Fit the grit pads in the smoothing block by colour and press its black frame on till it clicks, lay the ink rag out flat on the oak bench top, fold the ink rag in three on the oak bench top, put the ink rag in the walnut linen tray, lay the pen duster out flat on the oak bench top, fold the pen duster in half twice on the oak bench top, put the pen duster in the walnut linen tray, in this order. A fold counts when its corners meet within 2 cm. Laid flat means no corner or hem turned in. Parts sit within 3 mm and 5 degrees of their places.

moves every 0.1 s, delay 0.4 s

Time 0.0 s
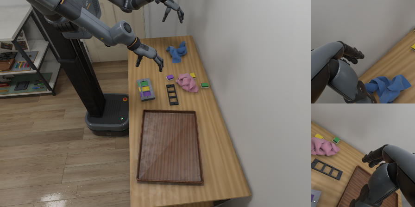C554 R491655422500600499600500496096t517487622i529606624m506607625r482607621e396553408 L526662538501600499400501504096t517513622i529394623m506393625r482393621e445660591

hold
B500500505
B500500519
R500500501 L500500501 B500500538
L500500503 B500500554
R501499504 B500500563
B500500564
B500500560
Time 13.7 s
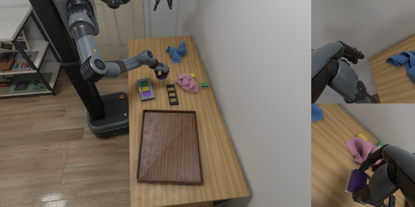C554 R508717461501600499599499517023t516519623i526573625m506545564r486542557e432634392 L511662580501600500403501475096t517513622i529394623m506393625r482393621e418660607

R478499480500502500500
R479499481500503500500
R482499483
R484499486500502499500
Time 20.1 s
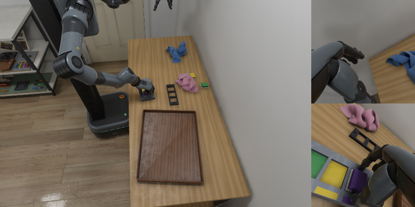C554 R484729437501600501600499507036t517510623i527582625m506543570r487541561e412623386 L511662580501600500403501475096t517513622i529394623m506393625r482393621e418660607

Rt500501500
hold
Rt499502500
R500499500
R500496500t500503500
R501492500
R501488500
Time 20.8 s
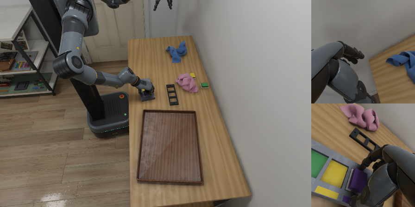C554 R484729437501600501600499507039t517507623i527582625m506544575r487540566e412623386 L511662580501600500403501475096t517513622i529394623m506393625r482393621e418660607

R500485500
R499483500
R500483501
R503485501
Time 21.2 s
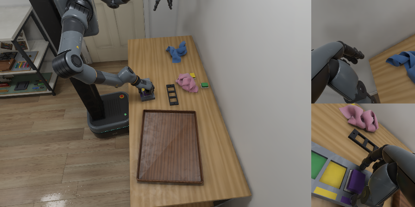C554 R484727437501600501600499507036t517510623i527582625m506544575r487540566e413621385 L511662580501600500403501475096t517513622i529394623m506393625r482393621e418660607

R508485502500501500500e513482501
R515484504
R523484506499502501500
R529485507499503501500
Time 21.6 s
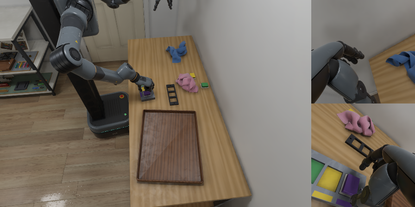C554 R484720437501600501600499507036t517510623i527582625m506544575r487540566e414613385 L511662580501600500403501475096t517513622i529394623m506393625r482393621e418660607

R535486507499503500500
R538487508500503500500
R540488509500504500500
R542489509499504500500
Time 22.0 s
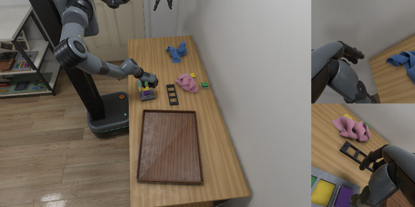C554 R492713439500600500600500505036t517510623i527582625m506544575r487540566e421607386 L511662580501600500403501475096t517513622i529394623m506393625r482393621e418660607

R541491509499503500500
R538493509499503500500
R536494509500503500500
R534494508500503499500
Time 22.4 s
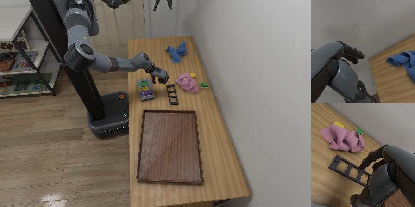C554 R508708443500600500600500500036t517510623i527582625m506544575r487540566e427613387 L511662580501600500403501475096t517513622i529394623m506393625r482393621e418660607

R533495508
R533495508500502499500
R534495508500503500500
R534495508500503500500
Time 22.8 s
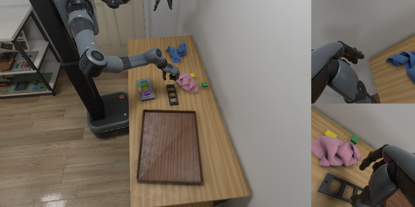C554 R525705447499600500600501495036t517510623i527582625m506544575r487540566e436624391 L511662580501600500403501475096t517513622i529394623m506393625r482393621e418660607

R533496508500502499500
R533497508500502499500e523510518
R532496508500503499500
R532496508
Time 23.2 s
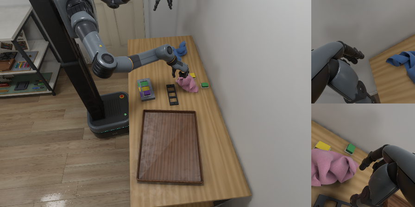C554 R539703451499600500600501492036t517510623i527582625m506544575r487540566e444632397 L511662580501600500403501475096t517513622i529394623m506393625r482393621e418660607

R529498507500502499500
R527498506
R524498506499502500500
R521499505
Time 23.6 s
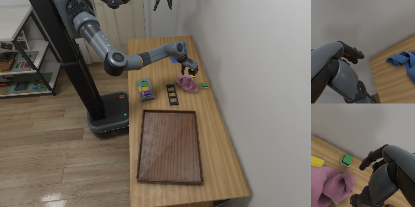C554 R554702454500600500599500488036t517510623i527582625m506544575r487540566e454637405 L511662580501600500403501475096t517513622i529394623m506393625r482393621e418660607

R517500505500501499500
R514500504
R511500503500501499500
R508500502
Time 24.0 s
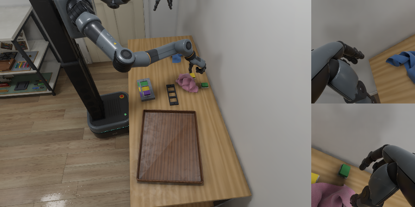C554 R565701457499600499599501486036t517510623i527582625m506544575r487540566e462640414 L511662580501600500403501475096t517513622i529394623m506393625r482393621e418660607

R505500501
hold
hold
hold
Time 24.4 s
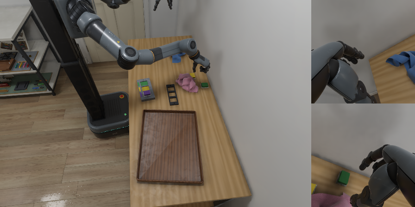C554 R571701459500600499599500485036t517510623i527582625m506544575r487540566e466641420 L511662580501600500403501475096t517513622i529394623m506393625r482393621e418660607

Rt502511500i501506500
Ri500503500
Rt501510500
Rt501509500i500500501
Rt501508500
Rt501508500i500501500
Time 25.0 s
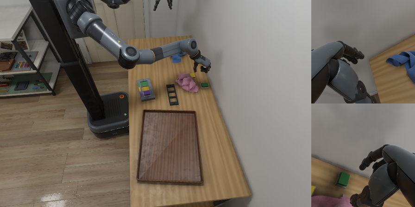C554 R572701459501600499599499485035t517512623i527583625m506544575r487540566e467641421 L511662580501600500403501475096t517513622i529394623m506393625r482393621e418660607

Rt501508500i500503500
Rt501507500
Ri500501500
Rt500502500i500501500
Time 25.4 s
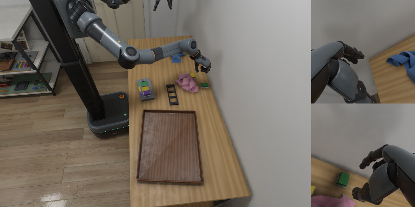C554 R572701459501600499599499485023t519525624i527586626m506544575r487540566e467641421 L511662580501600500403501475096t517513622i529394623m506393625r482393621e418660607

hold
Rt500499500
R500500500i500501500
R500505500e501503499 L500505500e500505500
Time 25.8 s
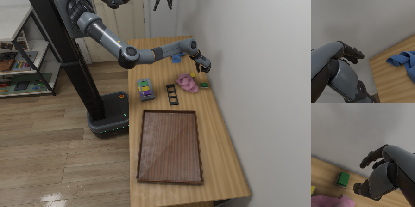C554 R572701459501600499599499485016t520533624i527588626m506544575r487540566e467641421 L511662580501600500403501475096t517513622i529394623m506393625r482393621e418660607

R500513500e501511499 L500513500e500514500
R500521500i500501500e500519500 L500521500e500521500
R500525500e500523501 L500525500e499523500
R500525500e500523501 L500526500e498523500
R500522500e500521500 L500522500e499521500
R500515500e500519499 L499515500e502519500
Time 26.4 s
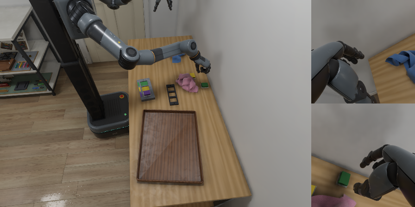C554 R572704459501600499599499485017t520533624i527589626m506544575r487540566e467643421 L511664580501600500403501475096t517513622i529394623m506393625r482393621e418663607

R500506500
hold
L500499500
hold
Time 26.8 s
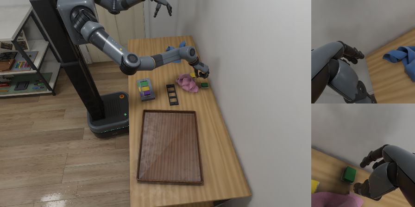C554 R572715459501600499599499485017t520533623i527590626m506544575r487540566e467653421 L511675580501600500403501475096t517513622i529394623m506393625r482393621e417672607

R499501500
Ri500505499
Ri500501500
hold
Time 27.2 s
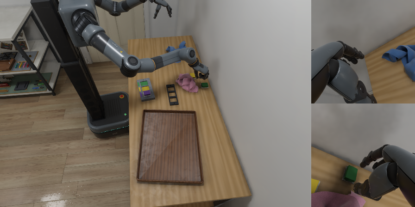C554 R572716459501600499599499485017t520533623i527590626m506544575r487540566e467656421 L511676580501600500403501475096t517513622i529394623m506393625r482393621e418675607

hold
hold
hold
hold
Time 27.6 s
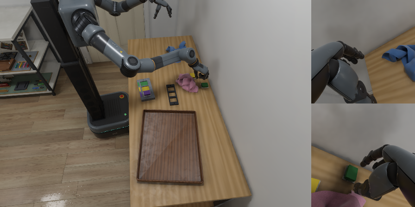C554 R572716459501600499599499485019t520533623i528593625m506544575r487540566e467656421 L511677580501600500403501475096t517513622i529394623m506393625r482393621e418675607

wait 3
R501500500t497475500i500493499
R503501500t497469500i500499499
R505501500t498469500i501506500
R506502500t499480500i501514500
R506502499t500482498i502515499
R506501499500501500500
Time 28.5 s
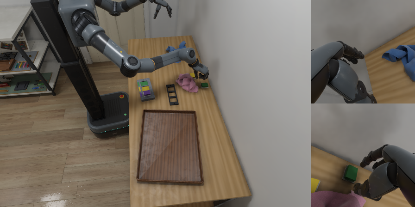C554 R572716459501600499599499485022t519528624i527589626m506544575r487540566e467656421 L511677580501600500403501475096t517513622i529394623m506393625r482393621e418675607

R506500500
R504501501
hold
hold
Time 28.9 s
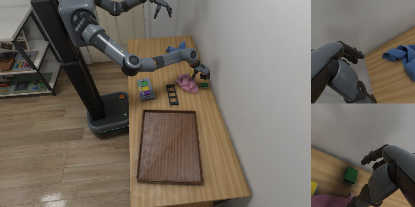C554 R574717459500600499599500485062t517494624i529601625m506544575r487540566e469656423 L511677580501600500403501475096t517513622i529394623m506393625r482393621e418675607

R500499499
hold
hold
hold
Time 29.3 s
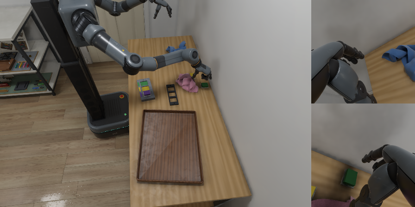C554 R576718459500600499599500484070t517487622i529605624m506544575r487540566e470656425 L511677580501600500403501475096t517513622i529394623m506393625r482393621e418675607

Rt500504501
Rt502514504
Rt502514503
Rt502514503
Rt502515502
Rt502514501
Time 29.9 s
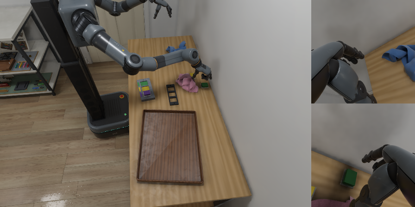C554 R576717459500600499599500484068t517490623i529605624m506544575r487540566e470656425 L511677580501600500403501475096t517513622i529394623m506393625r482393621e418675607

Rt502514501
Rt501511500
Rt501508500
Rt500504500
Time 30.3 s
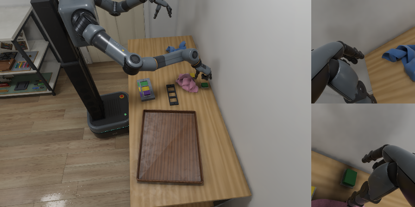C554 R576717459500600499599500484050t520508627i529605624m506544575r487540566e470656425 L511677580501600500403501475096t517513622i529394623m506393625r482393621e418675607

hold
hold
R500502500
R500504500t500499500
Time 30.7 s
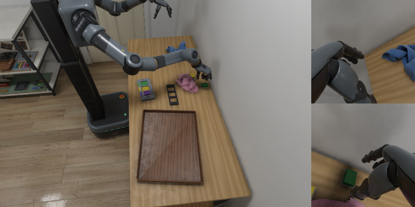C554 R576717459500600499599500484036t521521627i529605624m506544575r487540566e470656425 L511677580501600500403501475096t517513622i529394623m506393625r482393621e418675607

R500507500
R501509500
R501511500
R501511501
R501511500
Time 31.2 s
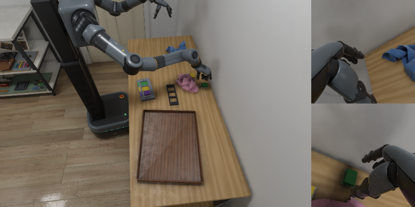C554 R576718459500600499599500484036t521522627i529605624m506544575r487540566e470656425 L511677580501600500403501475096t517513622i529394623m506393625r482393621e418675607

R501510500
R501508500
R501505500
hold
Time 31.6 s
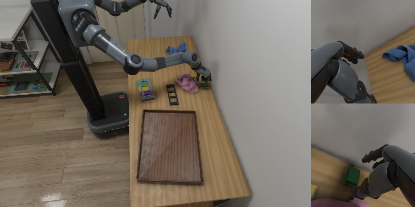C554 R577723459500600499599500484037t521521627i529605624m506544575r487540566e470658427 L511677580501600500403501475096t517513622i529394623m506393625r482393621e418675607

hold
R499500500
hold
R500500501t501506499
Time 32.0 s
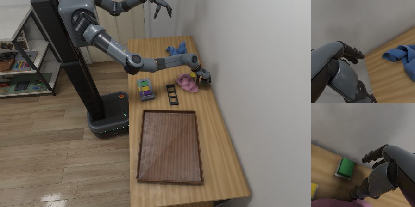C554 R577726459500600499599500484037t521521627i529605624m506544575r487540566e470659429 L511677580501600500403501475096t517513622i529394623m506393625r482393621e418675607

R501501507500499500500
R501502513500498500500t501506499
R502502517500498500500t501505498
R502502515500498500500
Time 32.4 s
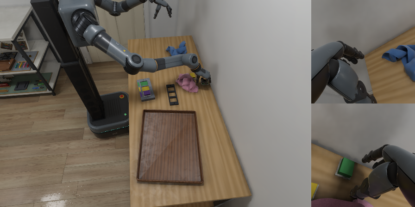C554 R577726459500600499599500484036t521521627i529605624m506544575r487540566e470659429 L511677580501600500403501475096t517513622i529394623m506393625r482393621e418675607

R501502510t501504498
R500501503
hold
hold
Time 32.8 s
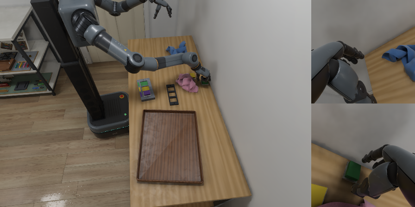C554 R578727464500600500599500486028t522529625i529605624m506544575r487540566e471660432 L511677580501600500403501475096t517513622i529394623m506393625r482393621e418675607

hold
Rt498485500
Rt500499500
Rt501506500
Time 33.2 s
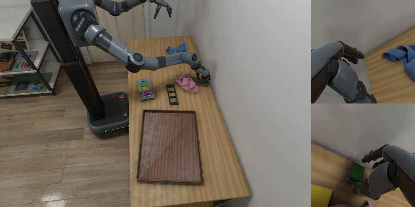C554 R578728466500600500599500487025t523532624i529605624m506544575r487540566e472660434 L511677580501600500403501475096t517513622i529394623m506393625r482393621e418675607

hold
hold
Rt500502500
hold
hold
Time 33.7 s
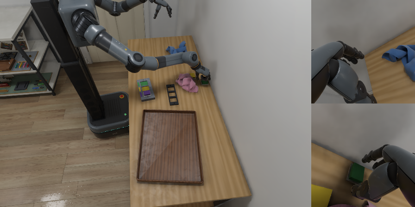C554 R578728466500600500599500487029t523529624i529605624m506544575r487540566e472660434 L511677580501600500403501475096t517513622i529394623m506393625r482393621e418675607

hold
R500500500500499500500
hold
R500500499500498500500
R500500499500498500500
R500501499500498500500
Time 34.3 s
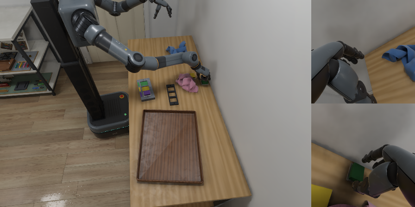C554 R578728466500600500599500487022t523535624i529605624m506544575r487540566e472660434 L511677580501600500403501475096t517513622i529394623m506393625r482393621e418675607

R501502499500497500500
R501502498500496500500
R500502499500497500500
R500502499500497500500
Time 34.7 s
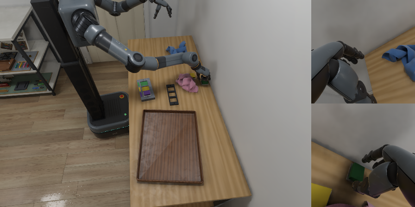C554 R578728466500600500599500490022t523535624i529605624m506544575r487540566e472660433 L511677580501600500403501475096t517513622i529394623m506393625r482393621e418675607

R500503499500497500500
R500503499
R500504499500498500500
R500504499
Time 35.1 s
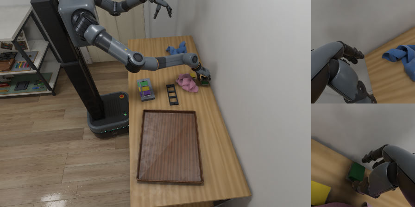C554 R578729465500600499600500494022t523535624i529605624m506544575r487540566e472660433 L511677580501600500403501475096t517513622i529394623m506393625r482393621e418675607

R500504499
R499504500
R498504500
R497504500
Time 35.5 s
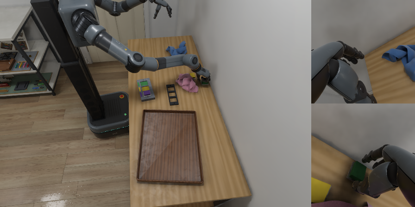C554 R578730465500600499600500498022t523535624i529605624m506544575r487540566e471660433 L511677580501600500403501475096t517513622i529394623m506393625r482393621e418675607

R496504500
R496503499
R497502499
R498501500
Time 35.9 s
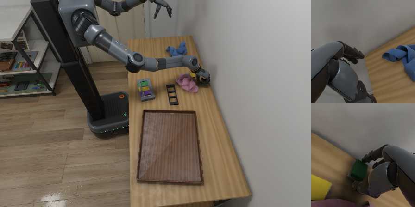C554 R578732465500600499600500498023t523535624i529605624m506544575r487540566e471661434 L511677580501600500403501475096t517513622i529394623m506393625r482393621e418675607

R498501500
hold
hold
hold
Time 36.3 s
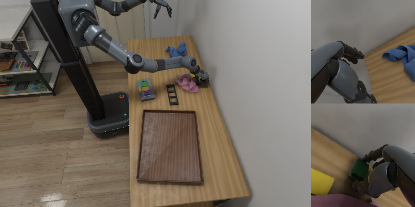C554 R576733464500600499600500498023t523535624i529605624m506544575r487540566e470662433 L511677580501600500403501475096t517513622i529394623m506393625r482393621e418675607

Rt503522491i500498500
Rt503523491i499487503
Rt503520491i499487503
Rt503517491i499487503
Rt503520489
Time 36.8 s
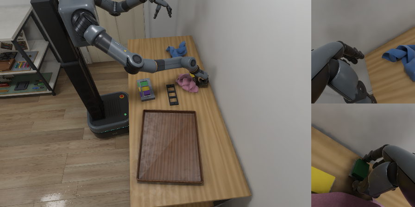C554 R576734464500600499600500498023t523535624i529605624m506544575r487540566e470662432 L511677580501600500403501475096t517513622i529394623m506393625r482393621e418675607

hold
Rt502518490i499485503
Ri498483504
Rt501515491i498482504
